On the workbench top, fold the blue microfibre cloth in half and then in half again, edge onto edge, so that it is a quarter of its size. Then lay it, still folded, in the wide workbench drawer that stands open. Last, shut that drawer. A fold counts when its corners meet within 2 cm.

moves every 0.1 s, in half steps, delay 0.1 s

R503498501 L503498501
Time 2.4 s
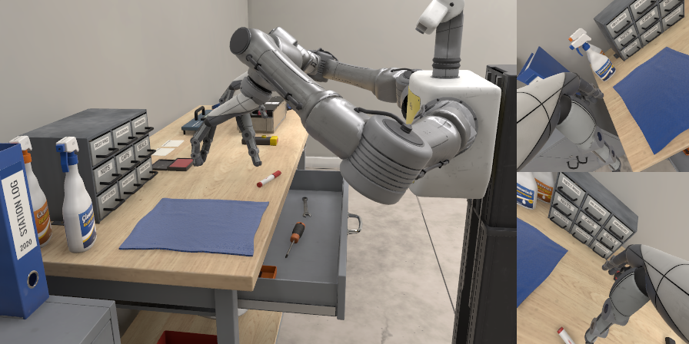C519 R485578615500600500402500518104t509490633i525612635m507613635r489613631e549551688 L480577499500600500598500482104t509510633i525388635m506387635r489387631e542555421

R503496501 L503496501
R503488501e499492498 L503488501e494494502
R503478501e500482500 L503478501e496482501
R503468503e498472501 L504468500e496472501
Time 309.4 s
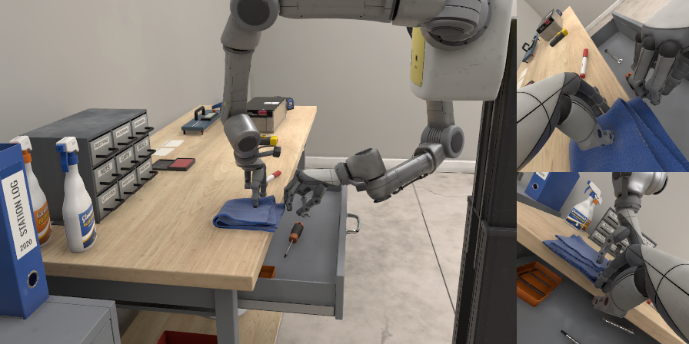C519 R520634567450586504414450507014t516536634i526566635m507566636r489544571e637603616 L494629571499600493484493402027t515472635i526430636m507428636r489456571e498497522

L502498495503500501500t501495500i500507500m500506500
L502498495504500500500t501495500i500507500m500506500
L502498493506500500500t501494500m500506500
L500498496507500497500t501494500m500505500
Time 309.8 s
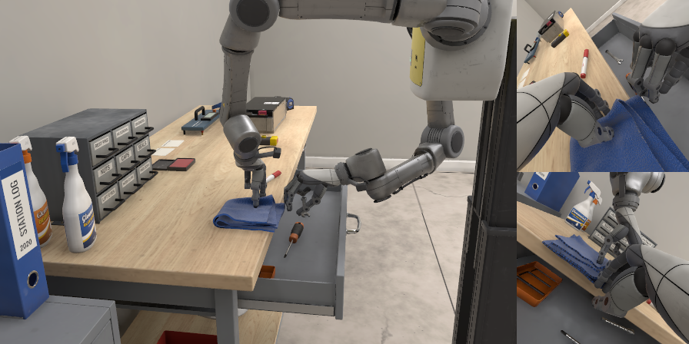C519 R520634567450586503414450507014t516536634i526566635m507566636r489544571e637603616 L494629570499600496483496401014t516467635i526438636m507436636r489456571e497498518

L500496494508500499500t501494500
Lt500497499i500503499m500501499
L503498497502500499500t501492497i499506498m500504498r500500499
L504496500t501488496i498509498m500507497r500500497
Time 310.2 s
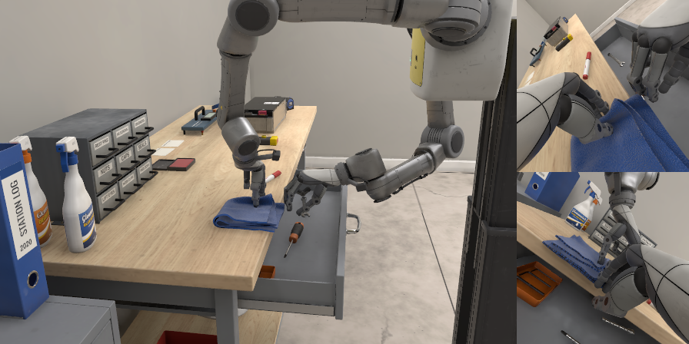C519 R520634567450586504414450507014t516536634i526566635m507566636r489544571e637603616 L493629569500600500483500401004t517461634i526442635m507440635r489456571e497499514

L503492501t501486496i498508498
L501488504t501487496m500505498r500500497
L503488503t501488496r500500497
L503492503t501491497i499505498m500503499r500500497
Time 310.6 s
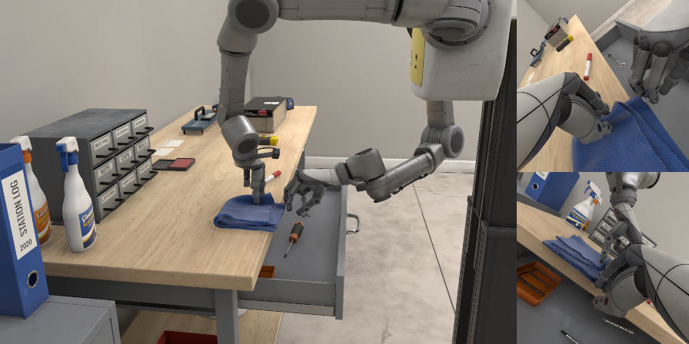C519 R520634567450586504414450507014t516536634i526566635m507566636r489544571e637603616 L494627569500600500483500401001t517460634i525443635m507442634r489456567e497498514

Lt500494499i500503499m499502500r500500497
Lt500496499m499501500r500499497
Lt500497499i500502499
Lt500497499r500499500
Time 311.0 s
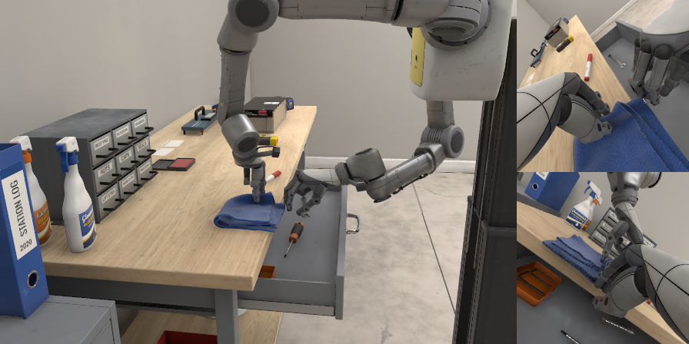C519 R520634567450586504414450507014t516536634i526566635m507566636r489544571e637603616 L493627570500600500483500401003t517461634i526443635m506442635r489455564e497498514

Lr500500502
L503498501t500498500i500502500m501500500r500501503
L503498503r500501503
Lr500501503
hold
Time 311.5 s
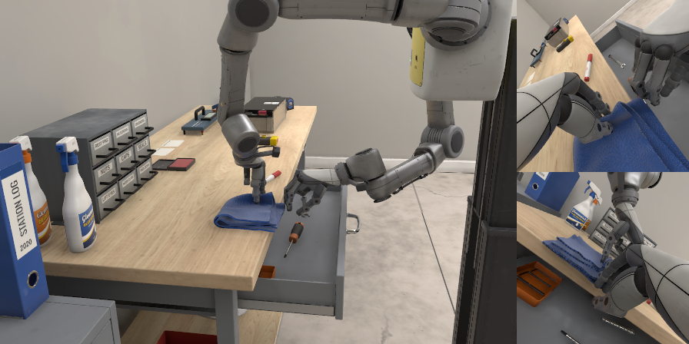C519 R520634567450586504414450507014t516536634i526566635m507566636r489544571e637603616 L494627570500600500483500401003t517462635i526443636m507441635r489456567e497498514

Lr500500502
hold
R503500501501502502500 L504498499
R503500501501502508500 L508498499r500500501
R502502499501500515500 L510498498
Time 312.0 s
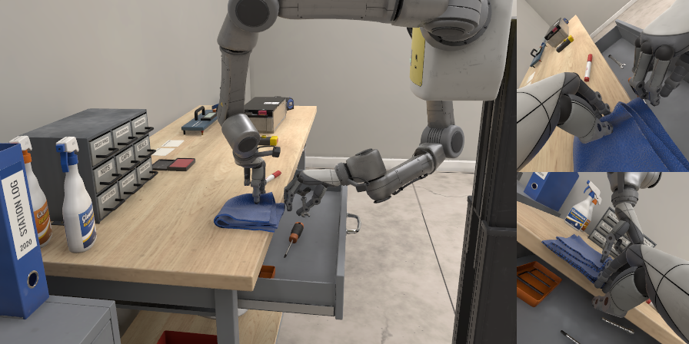C519 R520634567448585504415448507014t516536634i526566635m507566636r489544571e637603616 L494627570500600500483500401003t517462635i526443636m507441635r489456569e497497514

R502502499502498516500 L510498498
R503502501501500515500 L508498499
R504504500501500515500 L510498498
R504504499502500516500 L510498498
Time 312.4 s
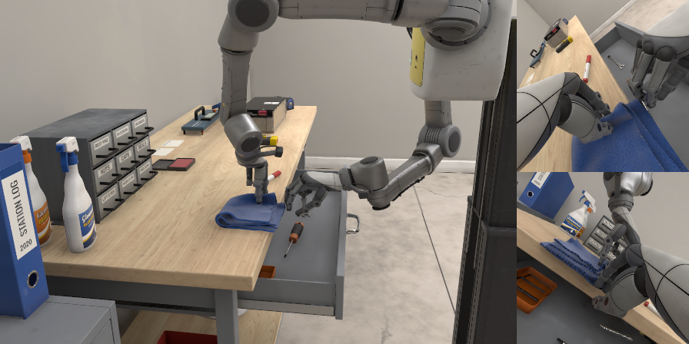C519 R520635567439579505422438507014t516536634i526566635m507566636r489544571e636603621 L496626570500600500483500401003t517462635i526443636m507441635r489456570e497497513

R502502499502500516500 L510500498
R503502501501500515500 L510500498
R503504501501498515500 L510498498
R502502499500498513500 L510498498
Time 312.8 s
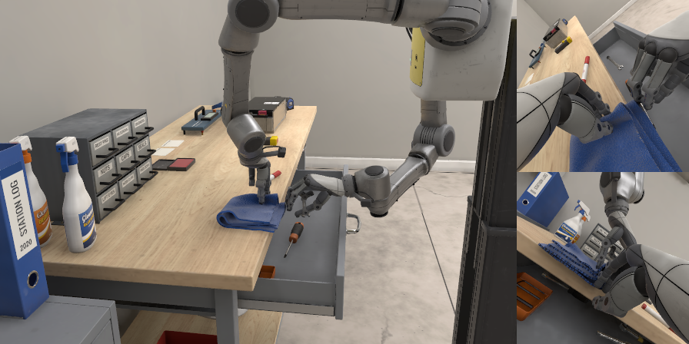C519 R520635567430571506429430506014t516536634i526566635m507566636r489544571e632603625 L497627569500600500483500401003t516462635i526443636m507441635r489456570e497498512

L510498498
L510498498
L510498498
L510498498
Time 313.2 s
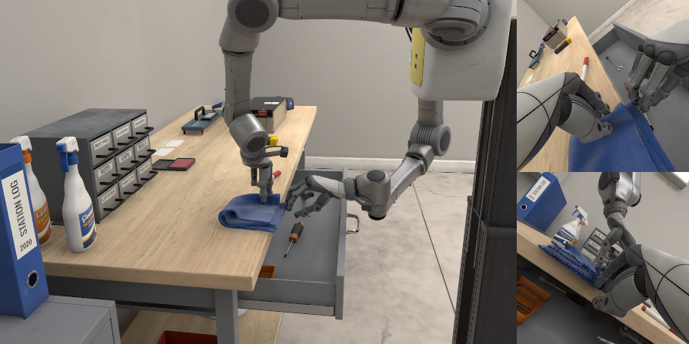C519 R519635567428569506431428505014t516536634i526566635m507566636r489544571e631603626 L499626569500600500483500401003t516462635i526443636m507441635r489456570e497498511

L510498498
L510498498
L510500498
L510500498
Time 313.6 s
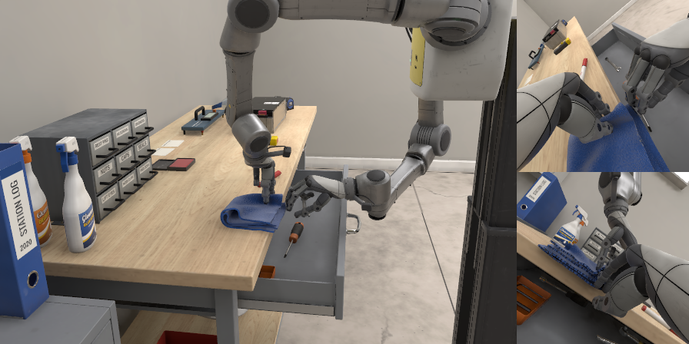C519 R519636567428569505431428505014t516536634i526566635m507566636r489544571e631603626 L501626569500600500483500401003t516462635i526443636m507441635r489456570e497498510

L510498498
L508498499
hold
hold
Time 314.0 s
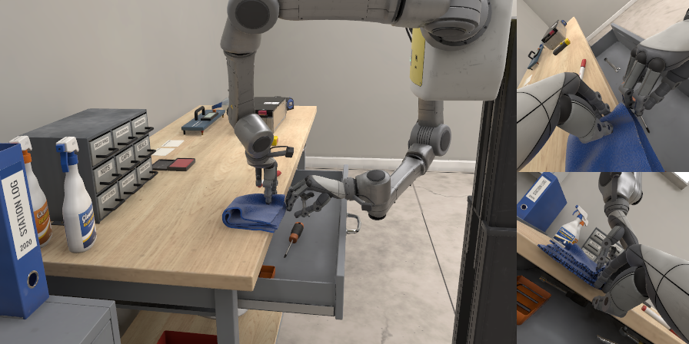C519 R519636567428569506431428505014t516536634i526566635m507566636r489544571e631603626 L502627569500600500483500401003t516462635i526443636m507441635r489456570e497498510

hold
L504498499t500500499i500499500m500498501
Lt499508500i500489501m500489501r500500501
L505498502t497517500i500480501m500481501
L504498505t497519500i500478500m499482499r500500501
L503498509i499484499m500485499
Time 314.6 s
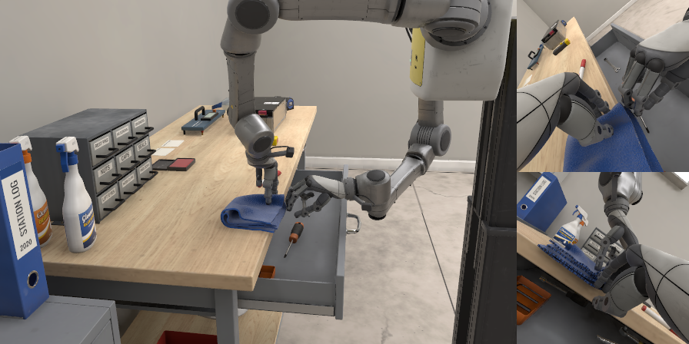C519 R519636567428569506431428505014t516536634i526566635m507566636r489544571e631603626 L502627569500600500483500401034t514476635i526425637m507425636r489456571e497498510

L503498514i499491499
L504498516
L506496515
L506496515
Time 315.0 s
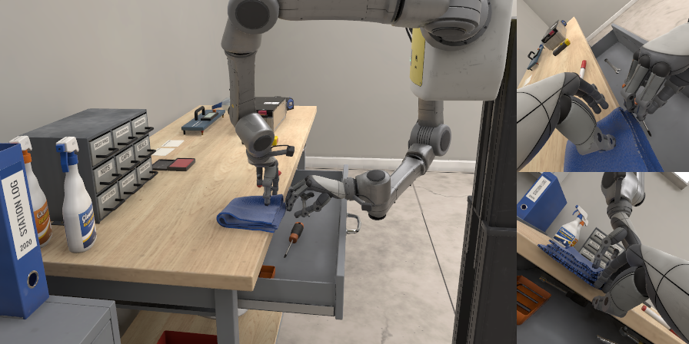C519 R519636567428569506431428505014t516536634i526566635m507566636r489544571e631603626 L503626572500600500483500401049t513482634i525417636m507417635r489456571e497498513

L506494517
L504492518
L504490518
L504488518
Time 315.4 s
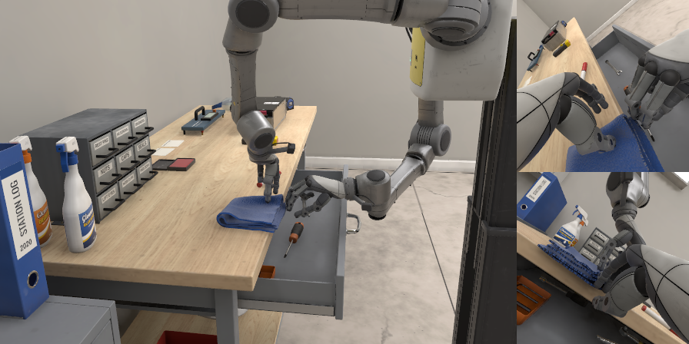C519 R519636567428569506431428505014t516536634i526566635m507566636r489544571e631603626 L503625575500600500483500401049t513482634i525417636m507417635r489456571e497497516

L506482515
L506476511
L503468503502500499500
L499460479508496499500
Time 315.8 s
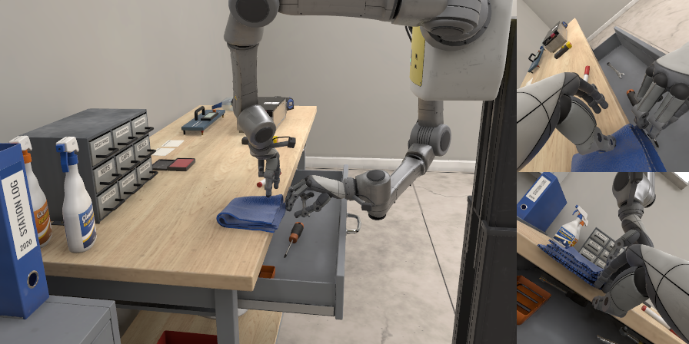C519 R519636567428569505431428505014t516536634i526566635m507566636r489544571e631603626 L504622578500600500483500401049t513482634i525417636m507417635r489456571e498493517

L499458451516490498500
L498458426523484498500
L500462408525480499500
L503474401523476500500
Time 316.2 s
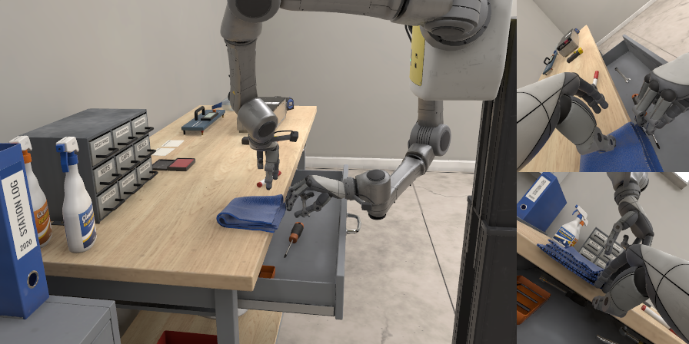C519 R519636567428569505431428505014t516536634i526566635m507566636r489544571e631603626 L503613568500599512492512401049t513482634i525417636m507417635r489456571e498495486

L507488397523474500500
L509496398522474501500
L510498400522474502500
L510498400522472502500e601554358
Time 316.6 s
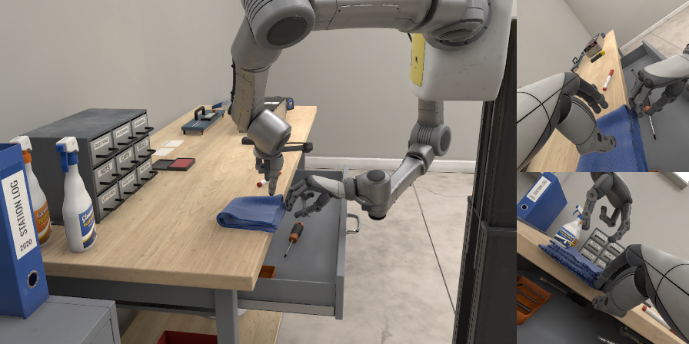C519 R519635567428569505431428505014t516536634i526566635m507566636r489544571e631603626 L504610547496596527510527404049t513482634i525417636m507417635r489456571e513507448

L510500400520472503500e606544377
L508500414518476502500e594532407
L507500433515482501500e575522433
L504500464509490501500e545514462
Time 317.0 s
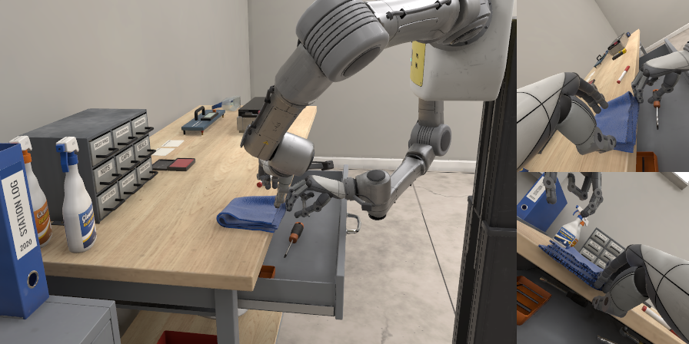C519 R520635567428569506431428505014t516536634i526566635m507566636r489544571e631603626 L505609528488592538526540412049t513482634i525417636m507417635r489456571e533513427

Le517508487
hold
hold
R503498501
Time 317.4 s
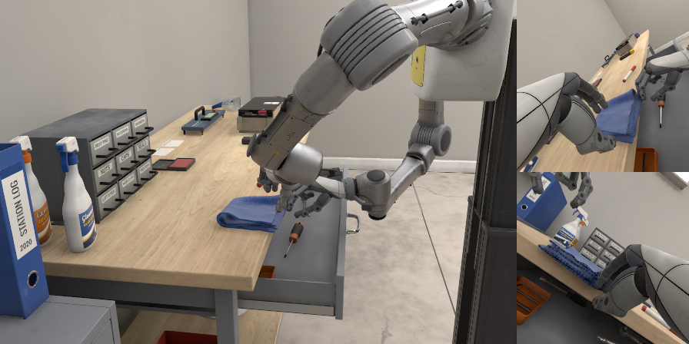C519 R519636567428569505431428505014t516536634i526566635m507566636r489544571e631603626 L505609526487591540528542414049t513482634i525417636m507417635r489456571e535514426

hold
R507498495500502500500t500497500i500503500m500503500 L504498500
R514500486500504500500t499493500i500506500m500506500
R516502475500506500500t498490500i500510500m500509500 L503498501
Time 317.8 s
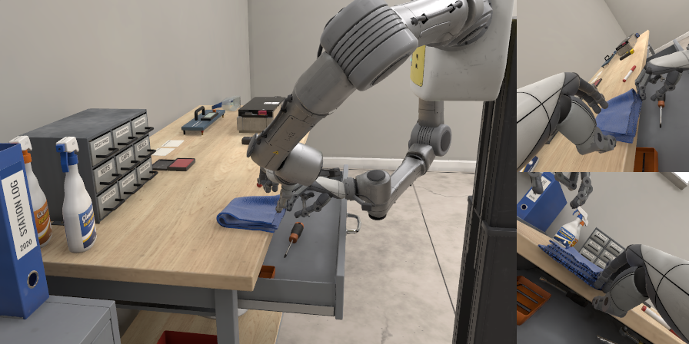C519 R520635566428569506431428506016t516534634i526567635m507567635r489544571e632603624 L505609525487591540528542414049t513482634i525417636m507417635r489456571e535514426

R510500464500506500500t498489500i500511500m500511500
R500496460500506500500t498489500i500511500m500511500
R487494460500506500500t498489500i500511500m500511500
R478492463500506500500t499491500i500509500m500509500
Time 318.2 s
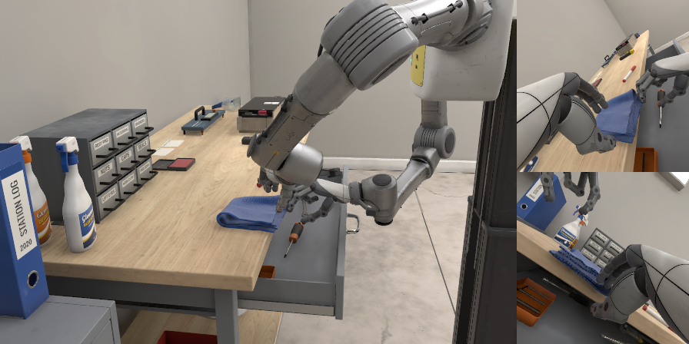C519 R521636559429569510431428509042t514522635i526580635m507580636r489544571e630604615 L505609525487591540528542414049t513482634i525417636m507417635r489456571e535514426

R473492467500504500500
R470492477498504501500
R465490487e456500484
R460488496e450502497
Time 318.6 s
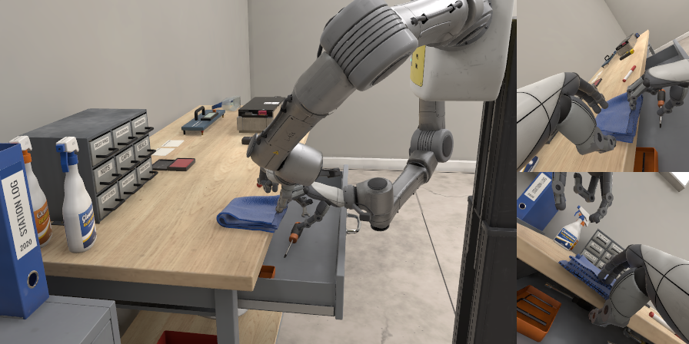C519 R514634552429569512432428512056t513515634i526587635m507587636r489544571e623604609 L505609525487591540528542414049t513482634i525417636m507417635r489456571e535514426

R459492505e451502506
R462494508e454500509
R469494507e459498509
R477496507e468498506
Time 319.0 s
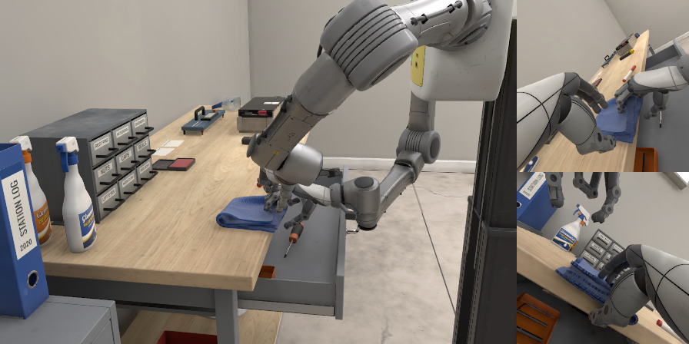C519 R505633553429569512432428512057t513514634i526587635m507587636r489544571e614604610 L505609525487591540528542414049t513482634i525417636m507417635r489456571e535514426

R482496504e477500502
R489496504e485500499
hold
hold
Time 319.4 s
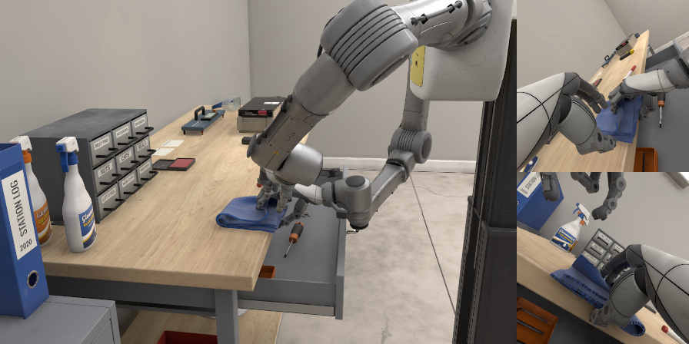C519 R502632553429569512432428512057t513514634i526587635m507587636r489544571e611604611 L505609525487591540528542414049t513482634i525417636m507417635r489456571e535514426

hold
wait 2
R501500504
hold
hold
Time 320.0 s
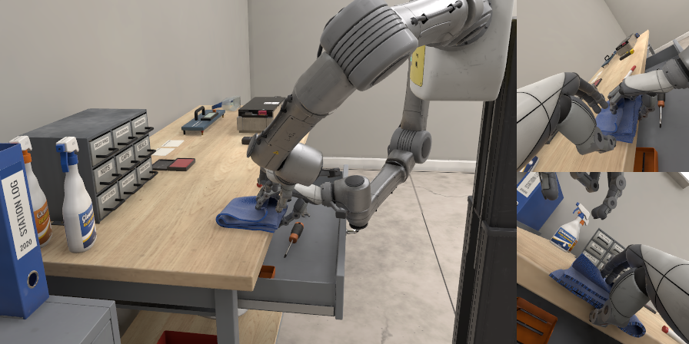C519 R502633554429569512432428512057t513514634i526587635m507587636r489544571e611604611 L505609525487591540528542414049t513482634i525417636m507417635r489456571e535514426

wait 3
R513498500
R523500498
R531500497
R535500497
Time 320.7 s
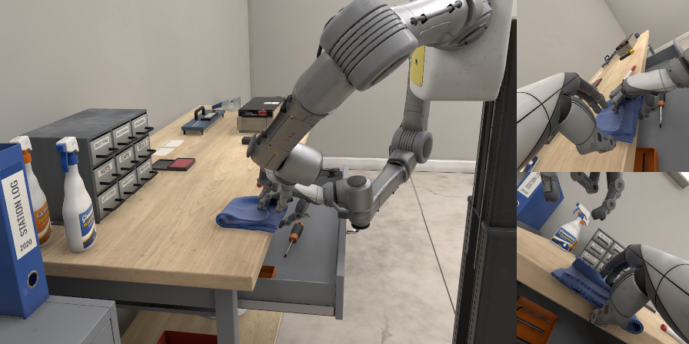C519 R505633553429569511432428512057t513514634i526587635m507587636r489544571e614604611 L505609525487591540528542414049t513482634i525417636m507417635r489456571e535514426

R537500497
R537500495
R534498494
R535498496
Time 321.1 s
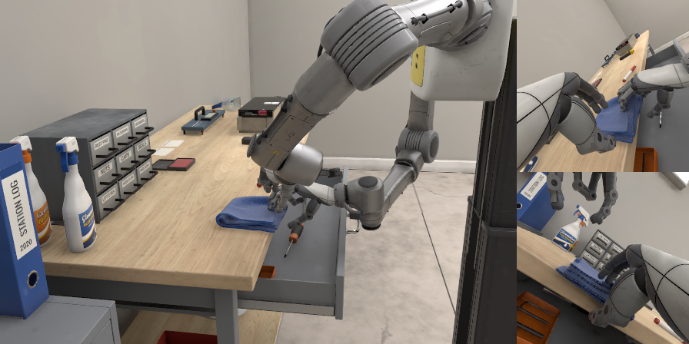C519 R512633552429569511432428512057t513514634i526587635m507587636r489544571e619604612 L505609525487591540528542414049t513482634i525417636m507417635r489456571e535514426

R531498497
R526498497
R516498498
hold
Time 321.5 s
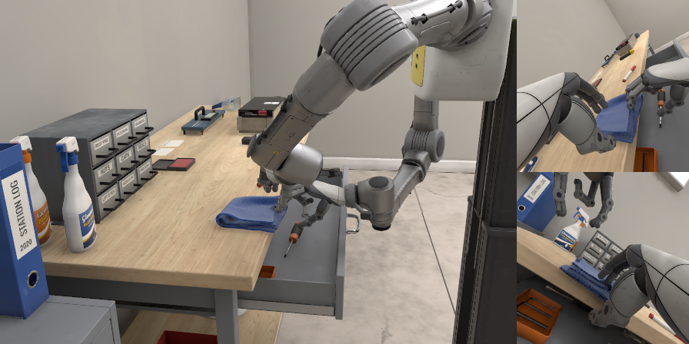C519 R518633551429569511432428512057t513514634i526587635m507587636r489544571e623604612 L505609525487591540528542414049t513482634i525417636m507417635r489456571e535514426

hold
hold
R501496502t500498500i500502500m500502500
R500492500501500502500t499494499i500506500m500506500
R499490498t499491499i500509500m500509500
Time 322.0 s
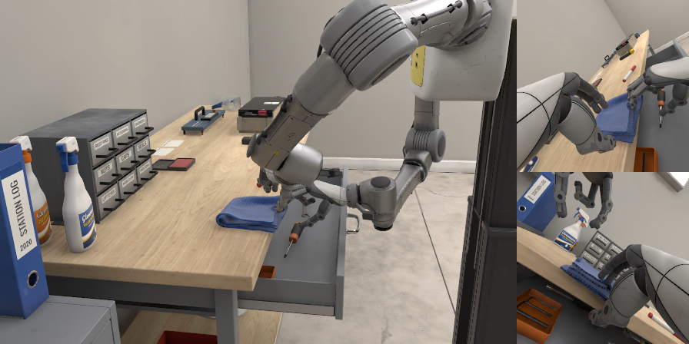C519 R518632551428569512432428512060t512513634i526589635m507590636r489544571e623604612 L505609525487591540528542414049t513482634i525417636m507417635r489456571e535514426

R499490498501500504500t499491500i500509500m500509500
R500492500t499494500
R500492500
R500492500501500502500
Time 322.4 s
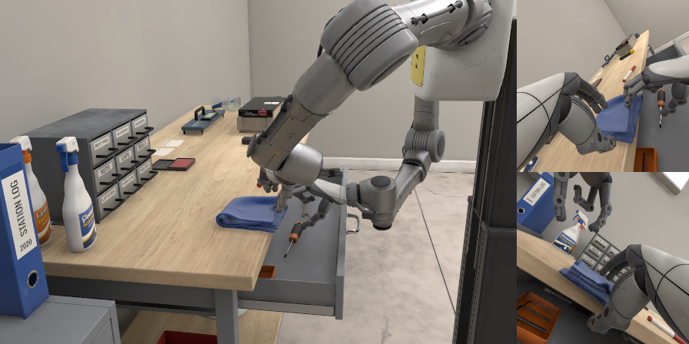C519 R517631550427568512433426511078t511504634i526598635m507598636r489544571e622604612 L505609525487591540528542414049t513482634i525417636m507417635r489456571e535514426

R500494500
R496496501499500503500
R491498503
R481500507
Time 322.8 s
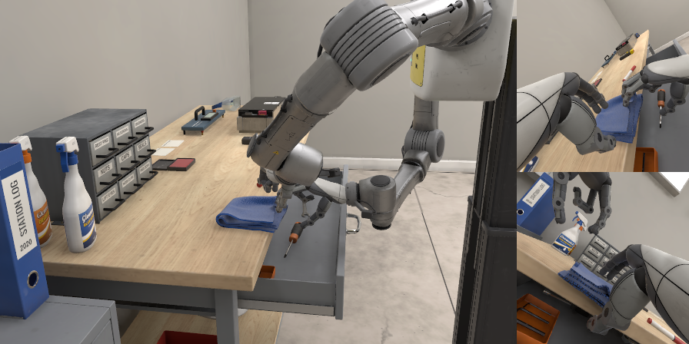C519 R516630550427567512434426511078t511504634i526598635m507598636r489544571e621604612 L505609525487591540528542414049t513482634i525417636m507417635r489456571e535514426

R473500508
R464498507
R458498507500500500500
R459498509
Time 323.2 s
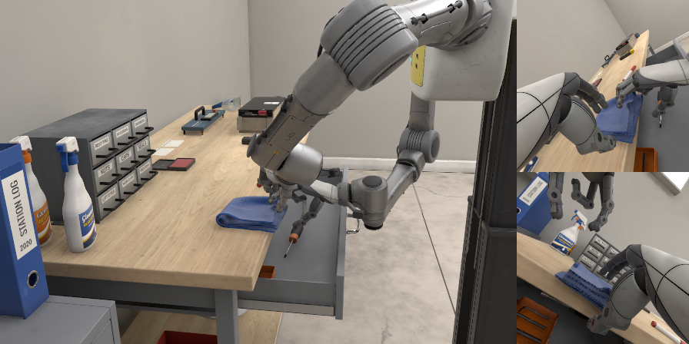C519 R509630551426567512434425511078t511504634i526598635m507598636r489544571e615604611 L505609525487591540528542414049t513482634i525417636m507417635r489456571e535514426

R463498510
R471498509
R479498506
R491498503
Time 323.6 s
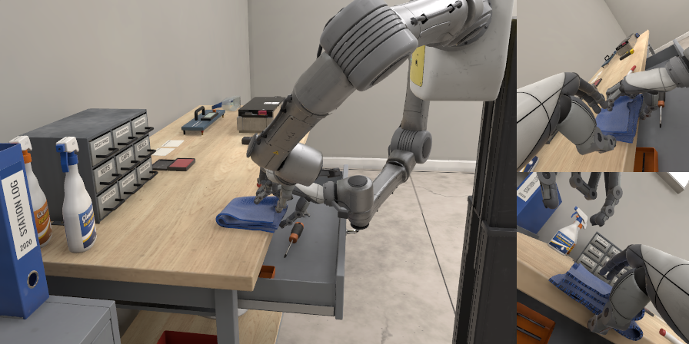C519 R501630553427567512434426511078t511504634i526598635m507598636r489544571e610604611 L505609525487591540528542414049t513482634i525417636m507417635r489456571e535514426

R499498503
hold
hold
R504500500t500502500i500498500m500498500
R504502500t501505500i500495500m500495500
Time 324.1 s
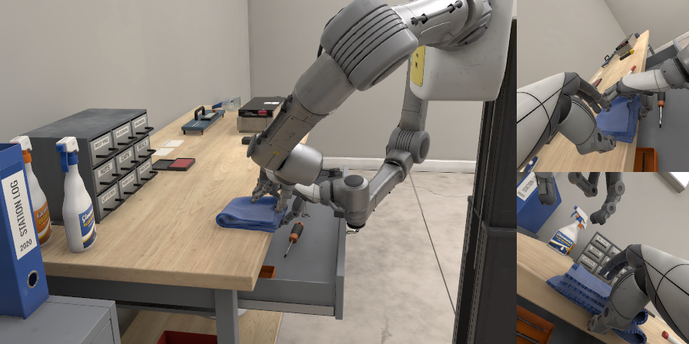C519 R501630553427567512434426511078t511504634i526598635m507598636r489544571e610604611 L505609525487591540528542414049t513482634i525417636m507417635r489456571e535514426

R504504500499500496500t501509500i500492500m500492500
R503504501499500492500t502511500i500490500m500490500
R503504501498500490500t502511500i500489500m500489500e500500496
R503504501498500488500t502510500i500489500m500489500e497500499
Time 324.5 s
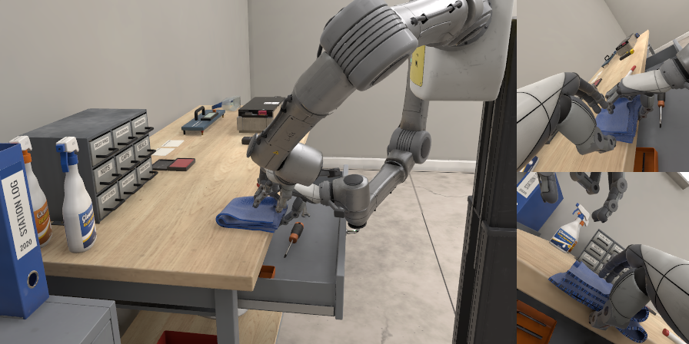C519 R501632553430570512431429512056t513515634i526587635m507587636r489544571e611604610 L505609525487591540528542414049t513482634i525417636m507417635r489456571e535514426

R503502501497500486500t500504500i500498500m500498499e496498500
R503502501497500486500t500507499i500498499m500497499r500500498
R503504501498500490500t500507499i500498499m500497499r500500497e492500501
R504504500500500494500t500506500m500496500r500500497e486500507
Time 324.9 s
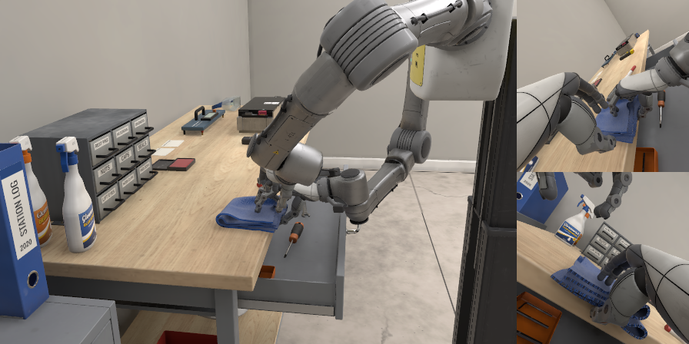C519 R502633553437577510424436513042t514522633i526581635m507581635r489544569e610603610 L505609525487591540528542414049t513482634i525417636m507417635r489456571e535514426

R507500502t500505500i500497500m500497500r500500497e485500510
R507496502t500505500i500497501m500497500e488498509
R507496502t500505499i500496500e493500505
R504496500t500504499i500496500m500496499
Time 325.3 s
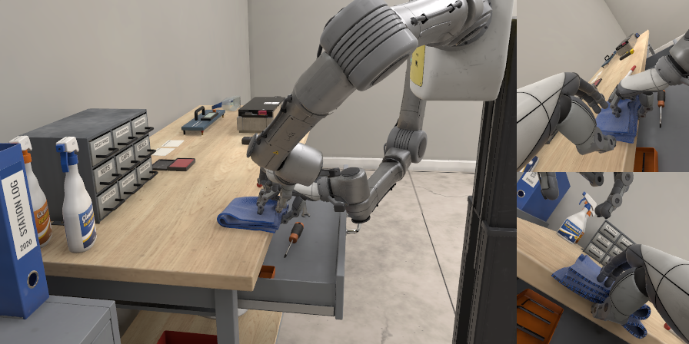C519 R502633553438578511424437513036t515526634i526578635m507578635r489544567e608603612 L505609525487591540528542414049t513482634i525417636m507417635r489456571e535514426

Rt500504499i500496499m500496499r500500499
Rt500503500r500501498
R503498501t500502500m500498500
Rt500501500i500499500r500501498
R501498502499500498500t500502500r500500499
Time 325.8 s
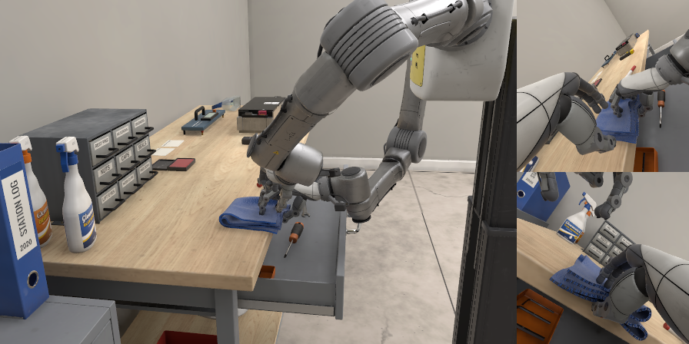C519 R503633552438578511423437513031t515528633i526575635m507575634r489545565e608604612 L505609525487591540528542414049t513482634i525417636m507417635r489456571e535514426

R501494502497500493500t500504499i499498500m500498500r500500501
R499490503496500484500t500504499m500497500
R497488503495502476500t500504499i500497500e493498486
R493486505496502472500t500503500e478496491
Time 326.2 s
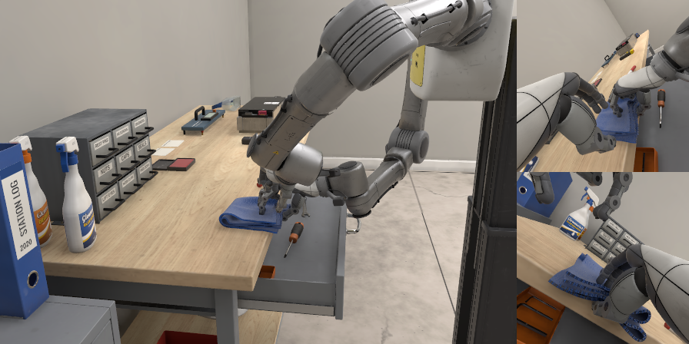C519 R502632553449585508416448515026t515530633i525573635m507573635r489545566e609603610 L505609525487591540528542414049t513482634i525417636m507417635r489456571e535514426

R493484503494500468500t500503500i500498500m500498500r500499501e466494494
R493486503493500464500t500503500i500498500m500498500e459494492
R493486503494500462500t500504499i500497500m500497499e450492493
R493488503494500462500t500506499i500497500m500496499r500500499e442488494
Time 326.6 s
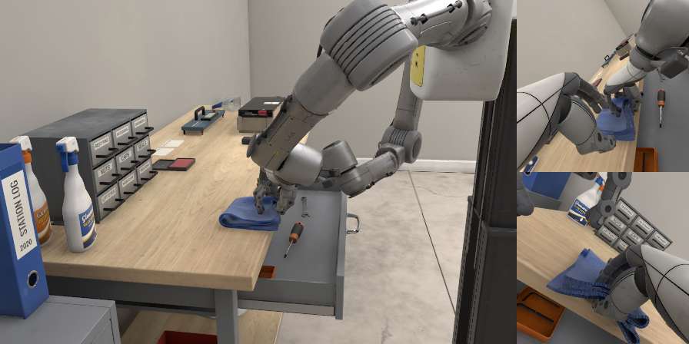C519 R501630553473596504405472516020t516534633i525570635m507571634r489544566e601602610 L505609525487591540528542414049t513482634i525417636m507417635r489456571e535514426

R494488502494500462500t500506499i499496500m500496499r500501498e438486495
R496488501495500463500t500506499i499496499m500496499e439484497
R498490501495500470500t500507498i499495499m500496499r500501498e448484498
R498492501496500478500t500507498i500495499m500495499e461486498
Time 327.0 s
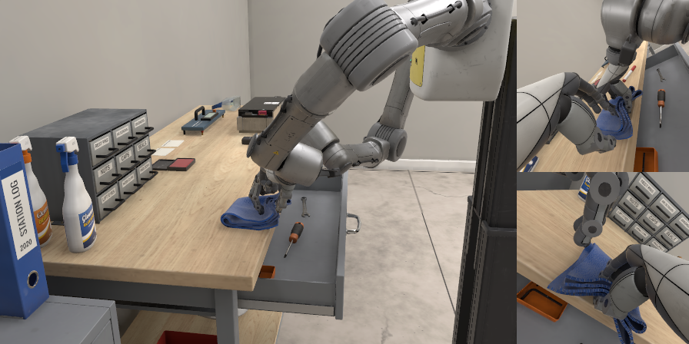C519 R501629553494600501402494517011t517539632i525567634m507567633r489545564e590599609 L505609525487591540528542414049t513482634i525417636m507417635r489456571e535514426

R501494502498500488500t500507498r500501498e476492498
Rt500507498i500495499m500495499r500501498
Rt500505499i500497499m500497499r500501498
Rt499501500i500498500m500498500r500501498
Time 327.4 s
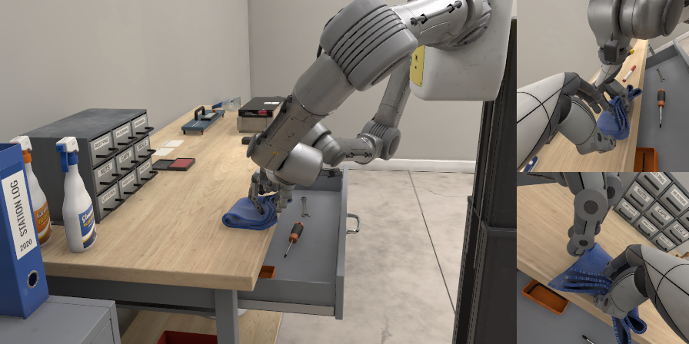C519 R501628553500600500401500517009t517540632i525565634m507565634r489547561e587599609 L505609525487591540528542414049t513482634i525417636m507417635r489456571e536514425

Rt499499501i500499500m500500501r500500499
Rt499498501i500499500r500499500
Rt499498501r500499502
Rr500499503
Rt500499500i500500501r500499504
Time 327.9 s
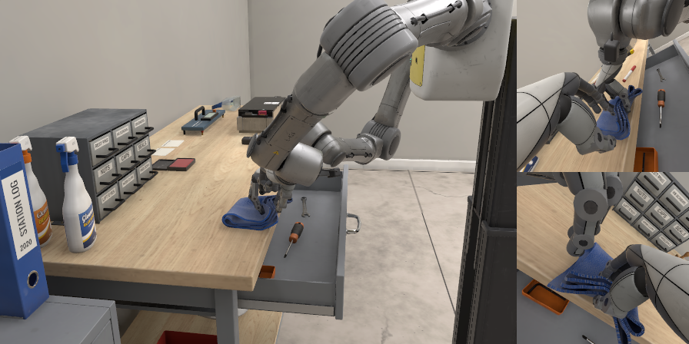C519 R501628553500600500401500517012t516537633i525565635m507565635r489546562e587599609 L505609525487591540528542414049t513482634i525417636m507417635r489456571e535514426

R501498502t500505499i500498500m500497499r500499504
Rt501512496i499494498m499494498r500499501e486496507
R501498502t502518494i499491497m499491497r500501498
Rt501516494r500501497
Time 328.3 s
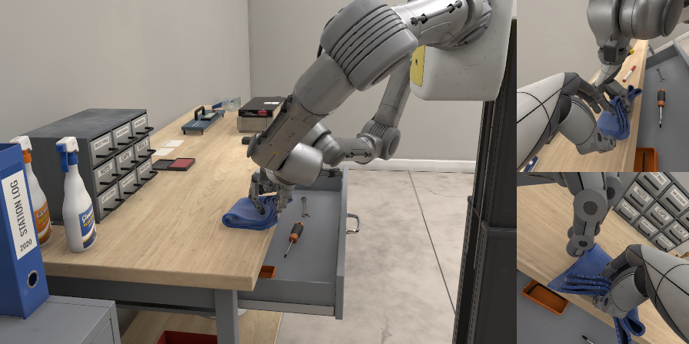C519 R500628553499600500401499517007t517540633i525563635m507563634r489545565e586598611 L505609525487591540528542414049t513482634i525417636m507417635r489456571e535514426

Rt501515495r500501497
Rt501515495r500501497
Rt501516495i498492498m500493497
Rt501516494i498492497
